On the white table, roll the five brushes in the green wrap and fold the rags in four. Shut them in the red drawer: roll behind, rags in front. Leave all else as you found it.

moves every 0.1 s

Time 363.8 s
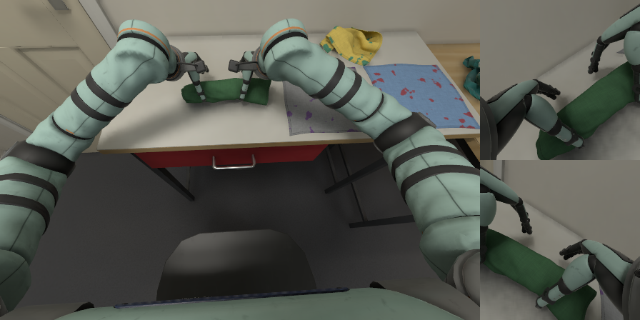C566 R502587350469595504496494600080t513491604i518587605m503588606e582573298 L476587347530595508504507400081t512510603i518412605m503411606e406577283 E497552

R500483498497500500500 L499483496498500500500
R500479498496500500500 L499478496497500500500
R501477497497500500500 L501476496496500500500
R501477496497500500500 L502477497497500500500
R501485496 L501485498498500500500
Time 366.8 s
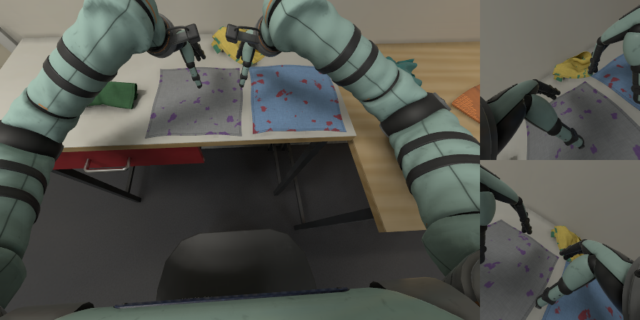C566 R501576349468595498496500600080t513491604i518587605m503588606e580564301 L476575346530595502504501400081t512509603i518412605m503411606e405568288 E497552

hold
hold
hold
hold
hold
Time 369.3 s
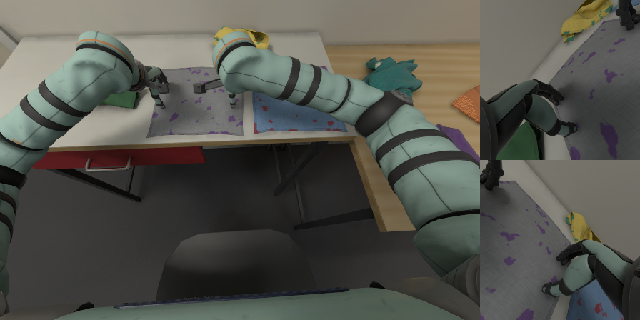C566 R496594344500600502497498600049t513509605i518570606m503571605e568566304 L448594342500600503502503400048t512490604i518430605m503430606e390572274 E497552

R500502500 Lt500503500
Rt499498500
Lt501504500
R501502499t500502500i500499500m500498500 Lt501501500
Rt501503500 Lt501495500i500503500m500502500
Rt501512499i500494499m500496499 Lt501490499i500506499m500503499
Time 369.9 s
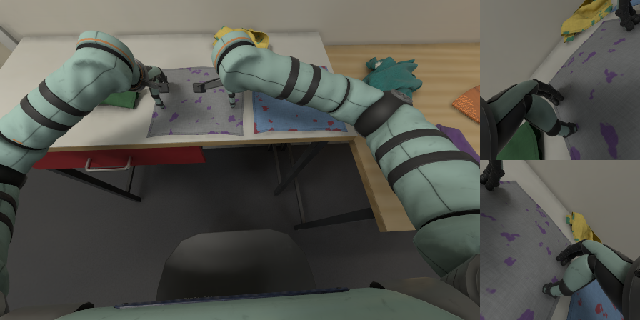C566 R495594345500600501497499600048t512509605i518570606m503569605e568566304 L448594342500600503502503400047t512490604i518430605m503430605e390572274 E497552

Rt501500500i500500499m500499500 L500501499t501487499i500508499m500505499
Rt501509499i500495499m500496499 Lt501486498i500508499m500506499
Rt500501500i500499500m500499500 Lt501488498i500507499m500506499
Rt501507500i500495500m500498500 Lt500493499i500505500m500505500
Rt500501500i500499500 Lt500499500
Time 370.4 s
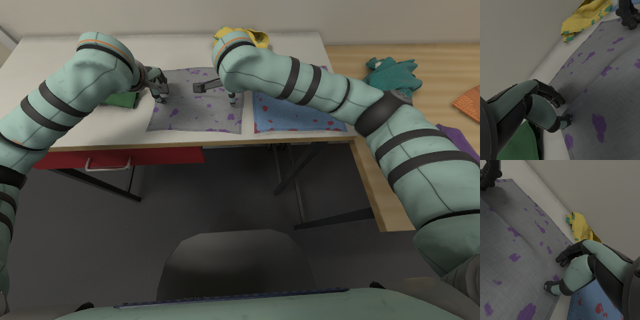C566 R495594344500600501497499600040t512513604i518565605m504566605e568566304 L448594341500600503502503400022t514474602i518441604m503438604e390572274 E497552

Rt501507500i500496500m500498500 Lt500502501i500500501m500502501
Rt501516497i500491499m500495499 Lm500502501
Rt500503500i500498500m500496500 Lt500503501
Rt500505500i500497500 Lt499504501i500499500m500500501
Rt500494502i500503501 Lt499506501i500498500
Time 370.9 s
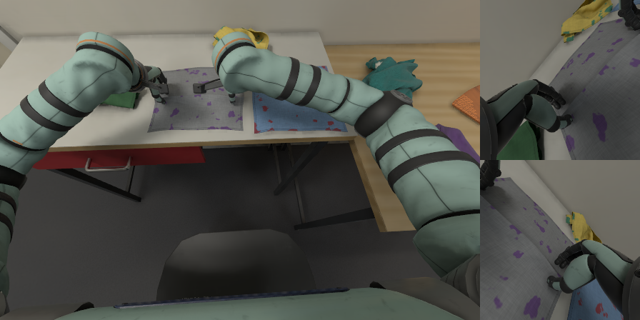C566 R496594344500600502497498600026t513522603i518559605m504562605e568566304 L448594341500600503502503400023t513476603i518442605m503440605e390572274 E497552

Rt500496501m500501500 Lt499505501i500499500m500500501
Rt500505499i500495499m500497499
Rt501514497i500489498m500494499 Lt500503501m500501500
Rt501515496i500488497 Lt500503501
Rt502520493i499486496m500492498 Lt500502501
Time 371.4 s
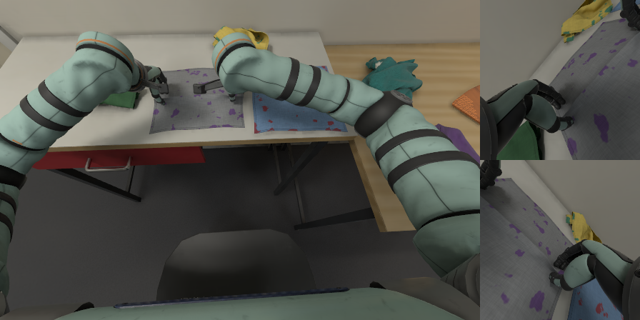C566 R496595344500600502497498600010t514532602i518551604m504557604e568566304 L448594341500600503502503400026t513479604i518441605m503441605e390572274 E497552

Rt501511496i500492497m500494499 Lt501492498i500505499m500503499
Rt500503500i500496500m500497500 Lt502482495i499511498m500507498
Rt500498502i500498500m500500501 Lt502476492i499515496m500509497
Rt500496502i500499500m500500501 Lt503474489i499517494m500510497
Rt500496502 Lt502483493m500508498
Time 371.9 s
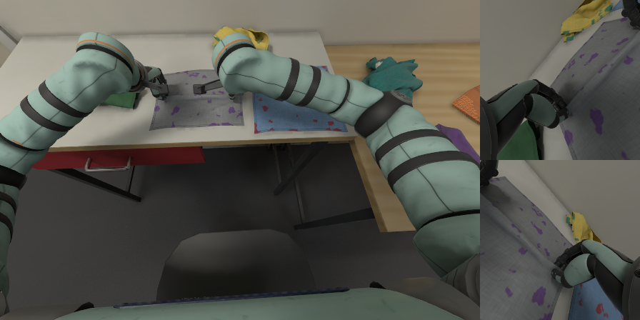C566 R496595344500600502497498600002t514535601i517549603m504552604e568566304 L448594341500600503502503400000t514462600i517450603m503449602e390572274 E497552

Rt500499501i500499501m500499501 Lt501485493i500513496m500506499
Lt501487494i500512496
Rt500507498i500494499m500497500 Lt502484491i500515494m501506498
Rt501515494i499489496m500494498 Lt501485493i499514495
Rt503522488i499484492m500491496 Lt502481490i499517493m501507498
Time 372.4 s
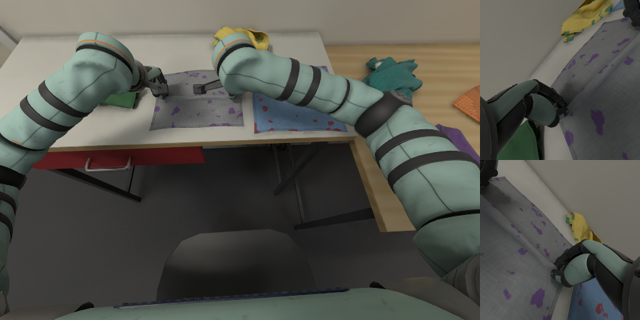C566 R496595344500600502497498600000t513536602i518547604m504549604e568566304 L448594341500600503502503400000t515462601i518451604m504453603e390572274 E497552

Rt503521489m500492497
Rt504524486i499482491m500492497 Lt502478487i499519491m500508497
Rt504525486i499481491 Lt502477487i498520491
Rt504525485i498480490m501493497 Lm500508496
Rt504525485 Lt503476486m500508496
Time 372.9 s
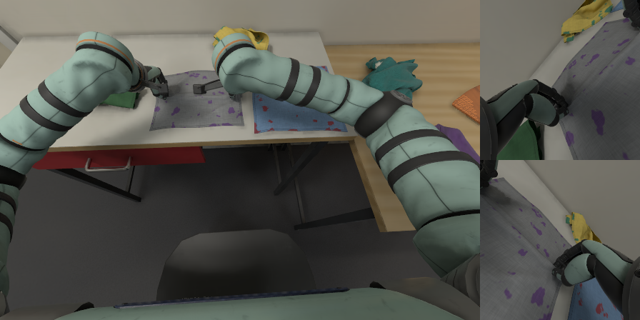C566 R495595344499600502497498600000t513539601i517548605m503545603e568567304 L448594341500600503502503400000t515462601i520452604m504454604e390572274 E497552

Rt504525485i499478489m501492496 Li497520491m500509496
Lt503475485i496520490
hold
Ri498477488 Li498521489m500508496
hold
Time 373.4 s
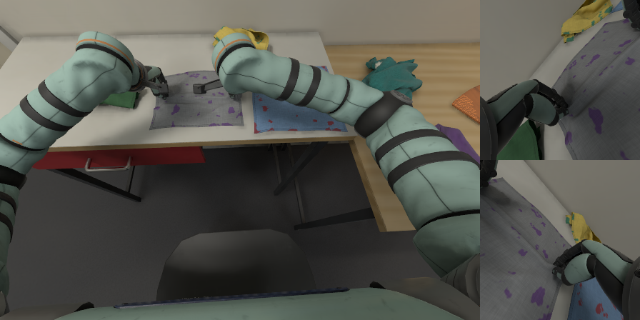C566 R495594345499600502497498600000t513540601i518548605m503546603e568567304 L448594341500600503502503400000t514462602i519452605m503455604e390572274 E497552

hold
hold
Lm502509496
Lt504474485
R501496499 L500497499
R501489499m501491496 L500489498i497521489m501509495
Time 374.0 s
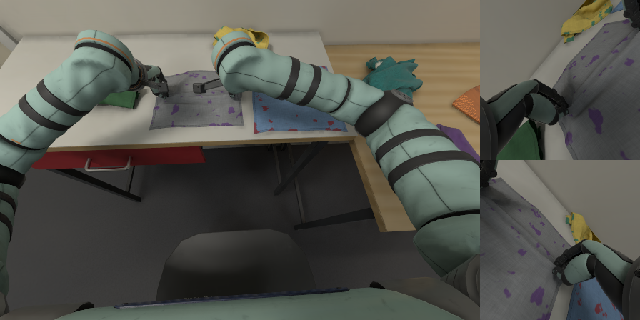C566 R496593344500600502497498600000t513540601i518548605m503545603e568566304 L448593341500600503502503400000t514461602i519452605m504456604e390572274 E497552

R501482499 L500483497t503474484i497522489
R500479498 L501479497m500509495
R500480496499500500500t504524485 L502478496499499500500
R500481495498500500500i497477488 L502478495498499500500
R501479495497499500500 L501479494497499500500
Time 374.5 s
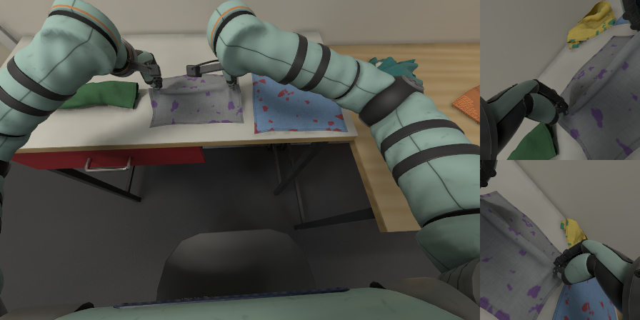C566 R495583343500600500496500600000t513541601i519547605m504546604e567560306 L448582339500600501503501400000t513461602i518453605m505456604e389565276 E497552

R502479495497499500500 L502480494497499500500i498522489
R502479494497499500500m500490495 L502480494497499500500
R502479493497499500500 L501480494496499500500
R501480492496499500500 L501481492496500500500t504473483
R502481490496500500500 L500482491496500500500i498522488m500509495
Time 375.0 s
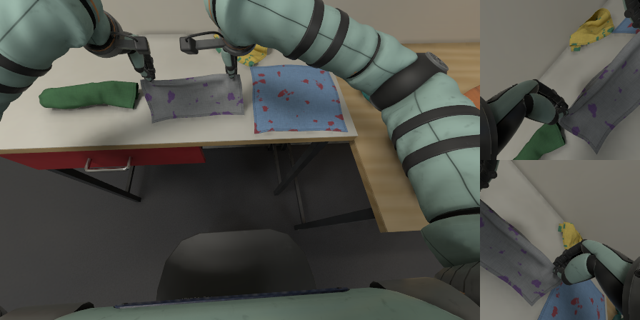C566 R496573339500600494494506600000t513541601i519547605m505546604e568551307 L448572336500600495505495400000t513462602i518453605m505457604e389555279 E497552

R502482490496500499500 L500482490496500500500
R502483490496500499500i497477488 L502482488496500500500t504472483
R502483489496500500500t505523486e499487501 L503483487496500500500e500487502
R501482489496500500500e499487500 L502483487496500500500t503476484i498517490
R500486491497500500500e498489500 L501486490497500499500
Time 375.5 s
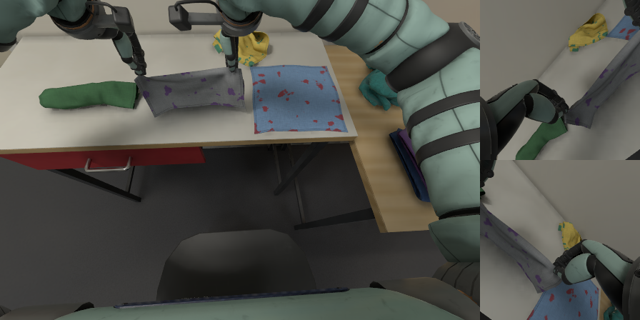C566 R496564334500599487495513599000t512542601i518547606m505546605e568541308 L448564330500599488505488401000t514459601i518456604m507457604e388546279 E497552

Rt505523486i498476487 Li498518490
Rm500489494 L501498498t504476485
hold
Rt505524485
hold
